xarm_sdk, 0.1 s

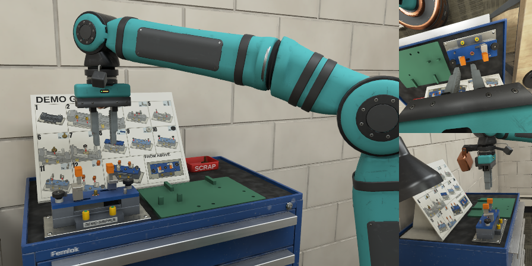R 583 328 176, 0 0 -100, 19 98 0, 25. Camera -133 594 323, 79 -58 -18, -59 -81 1
arm.set_servo_cartesian([583.0, 327.6, 175.9, -179.8, 0.0, 169.3])
arm.set_gripper_position(193)

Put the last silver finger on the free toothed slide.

arm.set_servo_cartesian([574.6, 334.5, 178.3, -179.8, -0.1, 169.3])
